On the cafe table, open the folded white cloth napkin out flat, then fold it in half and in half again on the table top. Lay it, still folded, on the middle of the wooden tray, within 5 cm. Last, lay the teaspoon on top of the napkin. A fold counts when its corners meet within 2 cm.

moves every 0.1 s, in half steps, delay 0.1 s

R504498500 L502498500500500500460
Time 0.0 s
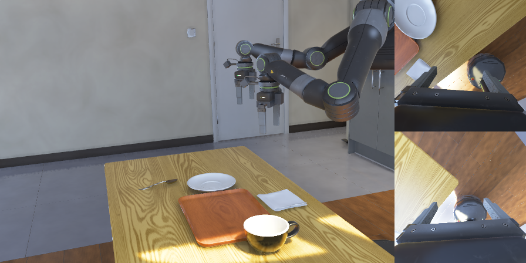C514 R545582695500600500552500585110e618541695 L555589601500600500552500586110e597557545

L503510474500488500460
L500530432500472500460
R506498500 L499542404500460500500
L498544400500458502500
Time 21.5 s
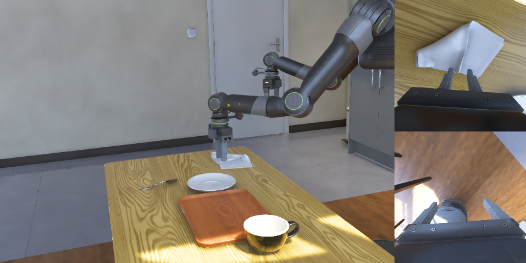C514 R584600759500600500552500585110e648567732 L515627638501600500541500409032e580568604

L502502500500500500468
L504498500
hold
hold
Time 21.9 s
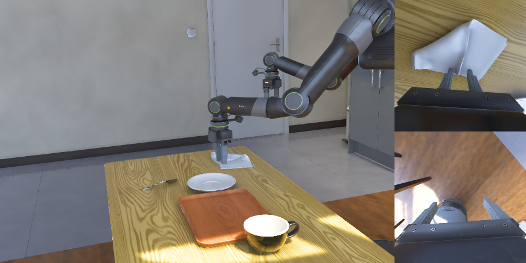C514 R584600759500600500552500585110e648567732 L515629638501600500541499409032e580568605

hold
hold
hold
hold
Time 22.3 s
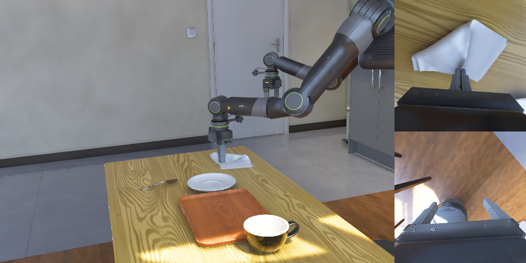C514 R584600759500600500552500585110e648567732 L515629638501600500541500409002e580568605

L504494502
L509480512
L515466521
L520460527
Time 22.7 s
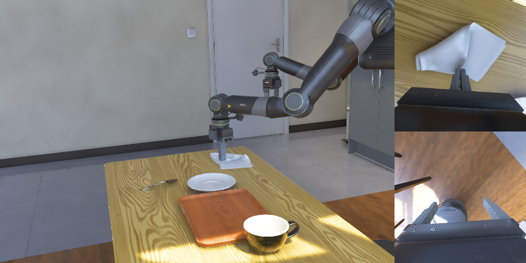C514 R584600759500600500552500585110e648567732 L516625641501600500541500409002e581569605

L519464525
L511478515
L504492506
hold
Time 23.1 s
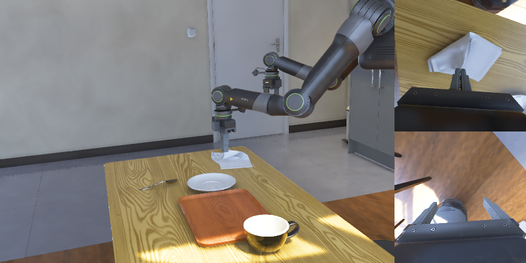C514 R584600759500600500552500585110e648567732 L518620644501600500541500409002e581569607

hold
L517478519492514504500
L530460540484528509500
L539468554482532509500
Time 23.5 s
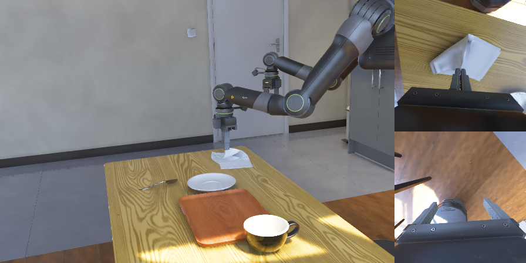C514 R584600759500600500552500585110e648567732 L521616648497600494531495405002e584571611

L543486558480530507500
L543506556480532507500
L541522554480532505500
L539534550480530505500
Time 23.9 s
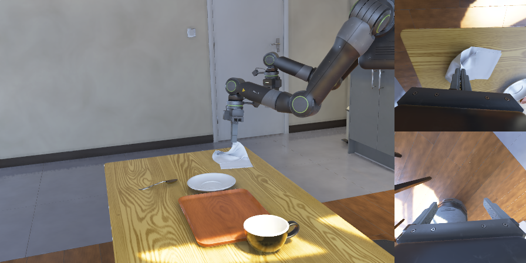C514 R584600759500600500552500585110e648567732 L530617661490598481508482402002e594573626

L537538548480530505500
L537542546478530503500
L532538542480528501523
L519522525488518501500
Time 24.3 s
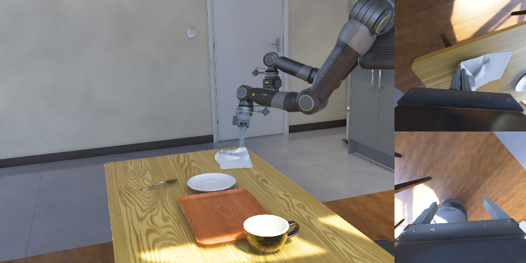C514 R584600760500600500552500585110e648567732 L538626672482593469486466407002e602572639

L508506508
L502500498
hold
hold
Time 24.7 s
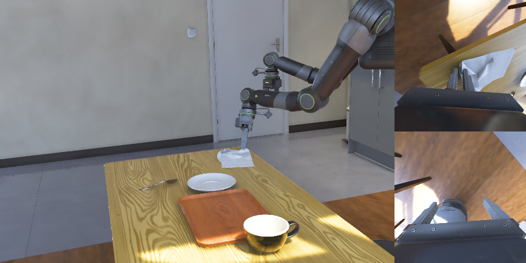C514 R584600759500600500552500585110e648567732 L539627673481593468484464408025e603572640

hold
hold
L502494498
L500470498
L498446496502494500535
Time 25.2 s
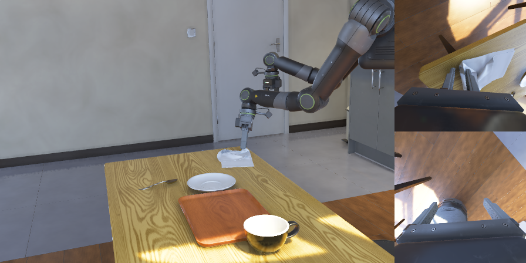C514 R584600760500600500552500585110e648567732 L539627673481593468484465408025e603572640

L485452483514470503500
L470472468526444507500
L464482460530432506500
L462482460530428502500
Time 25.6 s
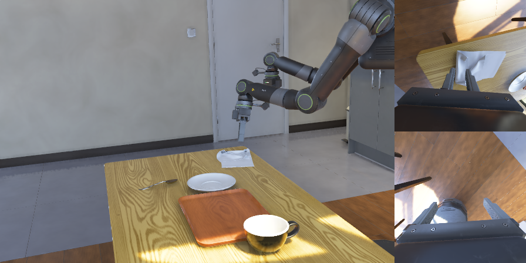C514 R584600760500600500552500585110e648567732 L535618669485595474506475404028e598572635

L464480460528428500500
L464478460528428498500
L464480462526428495500
L466482464522432491500
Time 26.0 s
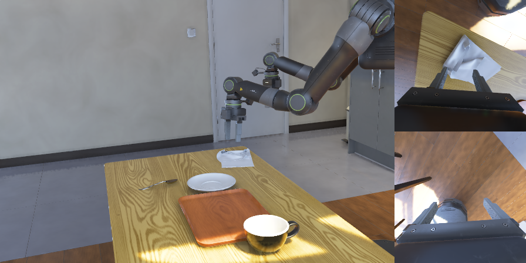C514 R584600759500600500552500585110e648567732 L526614661494599490558495418060e588571622

L481488479512458493500
L496496492504486498500
L504498500
hold
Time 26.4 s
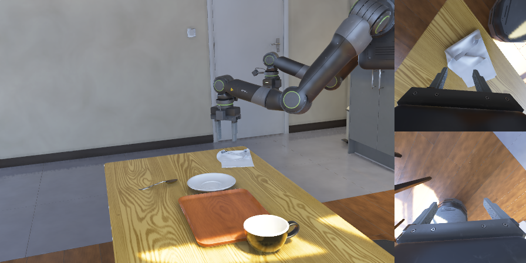C514 R584600759500600500552500585110e648567732 L521612656501600500581499441060e581568615

L504500496500498500500
L511516473500480500500
L519532449500460502500
L525538439500452502500
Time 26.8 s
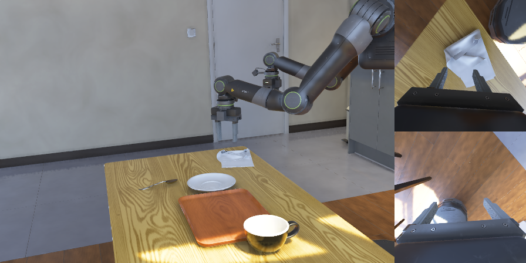C514 R584600759500600500552500585110e648567732 L522613654501600500585499447060e583569613

L525538441500450500500
L523540441500450500500
L521538445500456500500
L512532465500474502500
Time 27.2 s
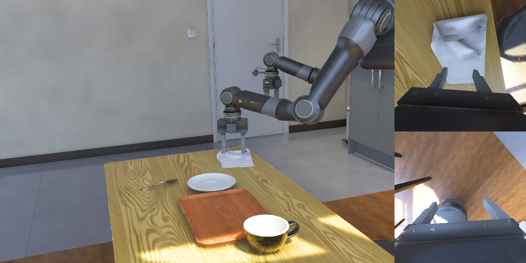C514 R584600759500600500552500585110e648567732 L528624639500600500599500486060e591576599

L505524490
L504520500500498500500
L504518500500498500500
L506512492500492500500
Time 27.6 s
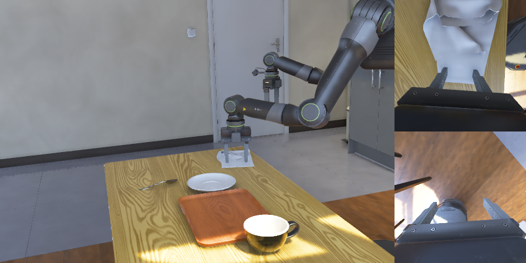C514 R584600759500600500552500585110e648567732 L529629636500600500600500495060e592577598

L507502484500486500500
L509502475500482500500
L509502475500480500500
L509502475500480500500
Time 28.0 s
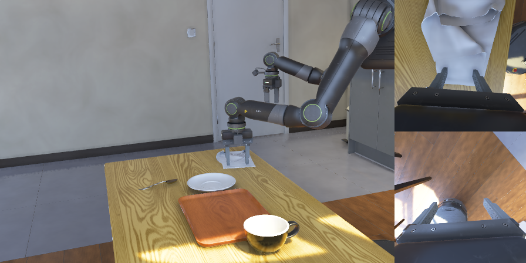C514 R584600759500600500552500585110e648567732 L530630632499600501600501506060e594578594

L509502475498480500500
L509502475498482500500
L509496477500486500500
L503472486500506500500
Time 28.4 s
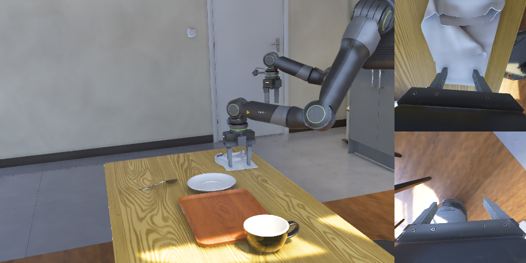C514 R584600759500600500552500585110e648567732 L531630628499600500598501520060e595578590

L492446496500530500490
L470450510500540500470
L449470519500540500500
L437484524498540500500
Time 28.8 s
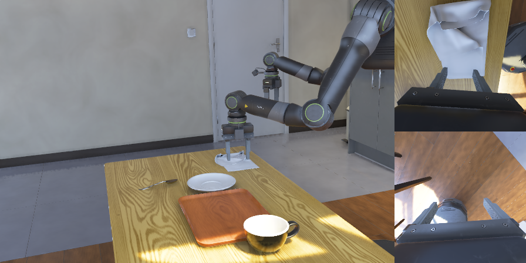C514 R584600759500600500552500585110e648567732 L526621628500600500600500499060e588574591

L441492523498538500500
L467496514500522500500
L492496504
hold
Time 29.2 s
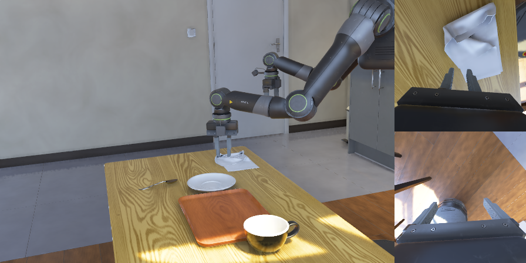C514 R583600759500600500552500585110e648567732 L516620632501600500597499477030e581569597

L502498500500500502500
hold
hold
hold
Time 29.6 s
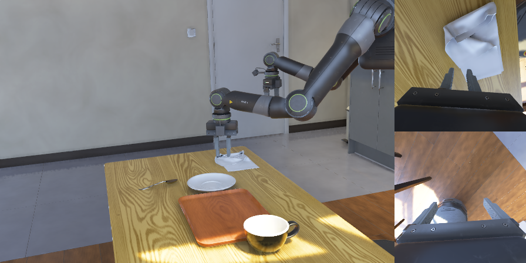C514 R584600759500600500552500585110e648567732 L516620631500600500597500477030e581569597

hold
hold
hold
L502500502500458500495
L502504504500414500500
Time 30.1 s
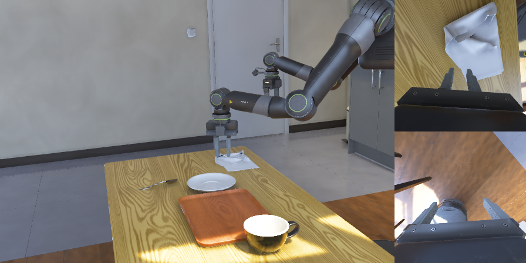C514 R584600759500600500552500585110e648567732 L516621632500600500599500490030e581569597

L500506506500400500500
L500504506500400500500
L502504506500398500500
L502506506500398500500
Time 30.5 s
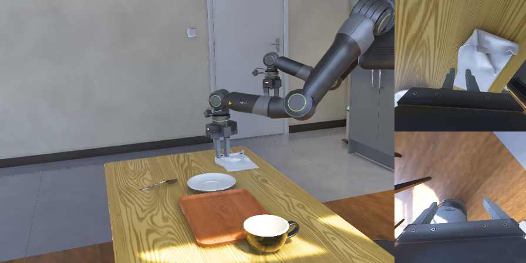C514 R584600759500600500552500585110e648567732 L515622633500600500584500555025e581569598

L500504506500398502500
L500504506500400502500
L502506506500400500500
L502506506500398500500
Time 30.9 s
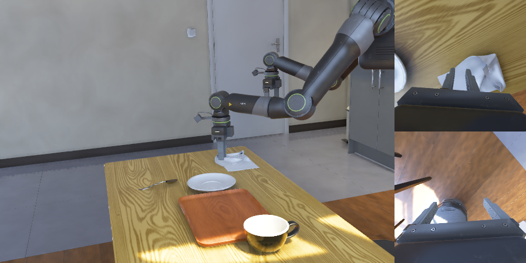C514 R584600759500600500552500585110e648567732 L515624634500600500521500598025e581569600

L502504506500398500500
L500504506500406500500
L502510502500442500500
L502516500
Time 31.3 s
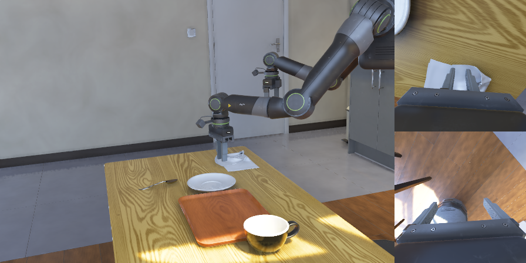C514 R584600759500600500552500585110e648567732 L515626635500600500449500586025e580569602

L502518500
L502516500
L504510500
L504502500500500502475
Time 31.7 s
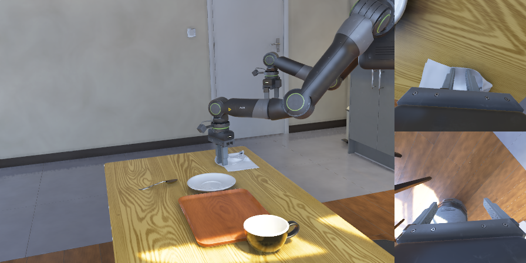C514 R584600759500600500552500585110e648567732 L515630635500600500449500586025e581569602

hold
hold
hold
hold
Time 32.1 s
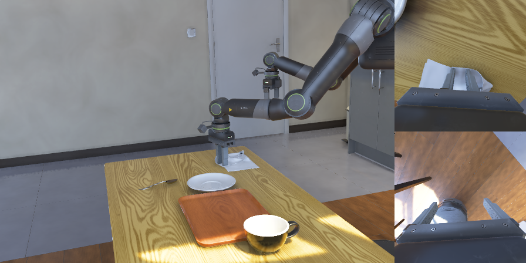C514 R584600759500600500552500585110e648567732 L515630635500600500449500586017e581569602

hold
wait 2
L502496500
L500482502
L496468504
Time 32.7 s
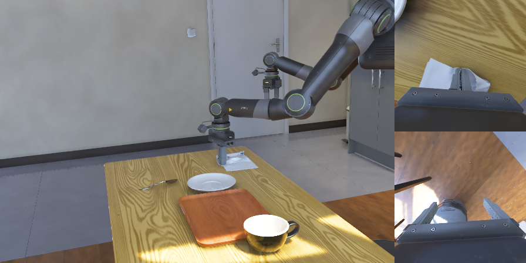C514 R584600759500600500552500585110e648567732 L515629635500600500449500586002e581569602

L494460506
L496462504
L500476502
hold
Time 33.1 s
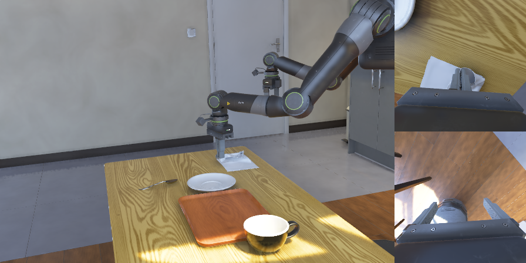C514 R584600759500600500552500585110e648567732 L514622636500600500449500586002e579568602

hold
hold
L494474506502524504500
L487452513503546510500
L481446517501554514500
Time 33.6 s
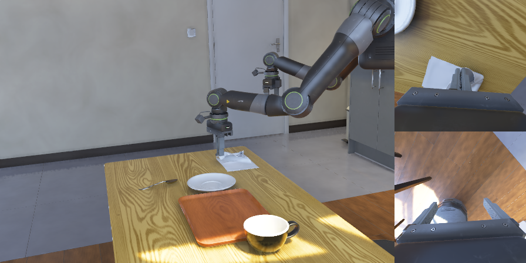C514 R584600759500600500552500585110e648567732 L512618637497600501460498592002e578567601

L479450519497554514500
L475454521497554512500
L471458526497554512500
L465468526495554514500
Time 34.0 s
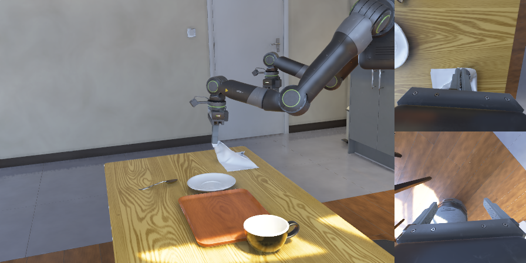C514 R584600759500600500552500585110e648567732 L507608642488599503501497600002e576565604

L464478530493554516500
L462494532493552514500
L464512532493552514500
L466526528491554517500
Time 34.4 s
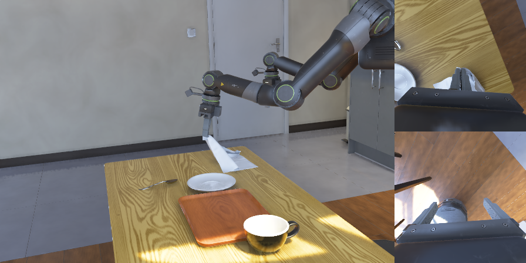C514 R584600759500600500552500585110e648567732 L498605649479598504541505591002e573561610

L471536526489554517500
L475540521487552517500
L479544519487550517500
L481546517485550517500
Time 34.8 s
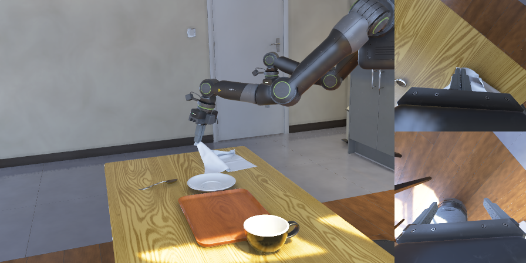C514 R584600759500600500552500585110e648567732 L491614654470595506572519566002e572560616

L483548515485552517500
L487550513483552517500
L491546511483546517523
L496528506491528511500
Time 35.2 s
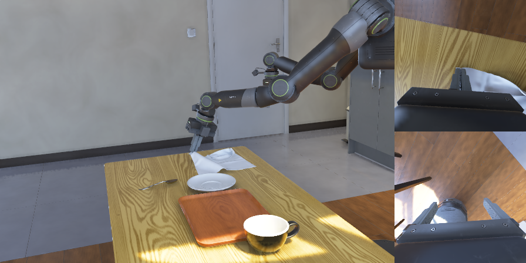C514 R584600759500600500552500585110e648567732 L486625658461592508589535530002e572558621

hold
hold
hold
hold
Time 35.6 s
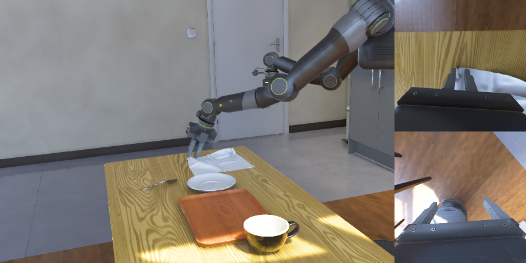C514 R584600759500600500552500585110e648567732 L486628658459591509590538522025e572558621

L504492498
L504468498
L508446498500496498500
L530448490505480488500
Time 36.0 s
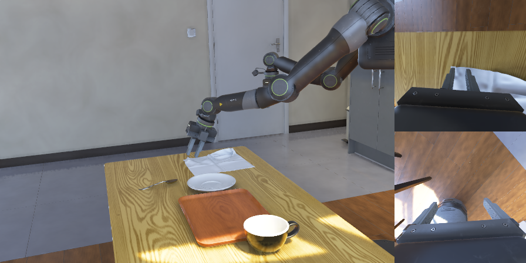C514 R584600759500600500552500585110e648567732 L486623658459591509589538523025e573559619

L553462483511460475500
L563472478510450469500
L563472480508450467500
L565472480506448468500
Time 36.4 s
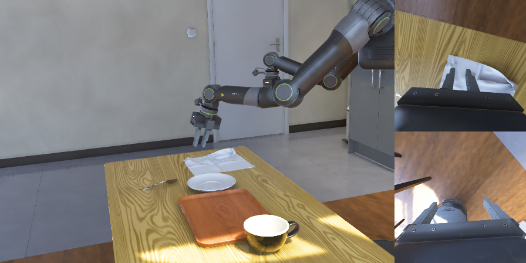C514 R584600759500600500552500585110e648567732 L497615655474596505584520551025e575563615

L565472480504446470500
L565472480500446470500
L559474481496450472500
L537482488497470482500
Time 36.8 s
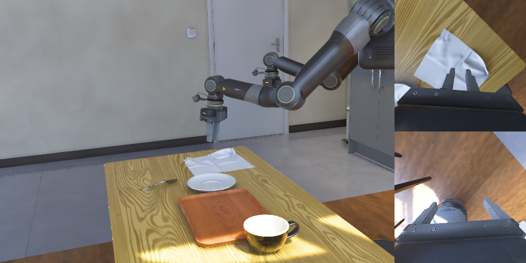C514 R584600759500600500552500585110e648567732 L510609651495600501559502581025e575564612

hold
L504498500500498498500
hold
L500500498500496502540
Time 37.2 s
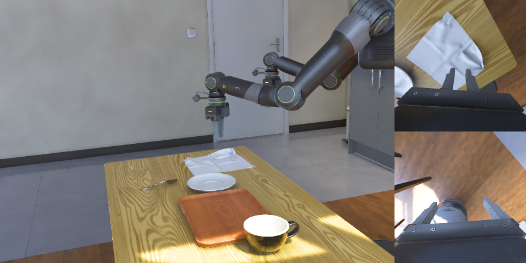C514 R584600759500600500552500585110e648567732 L513608650500600500552500586025e575563611

L485512489497482518540
L469522478492466535540
L462528472494458542540
L460526470497456546540
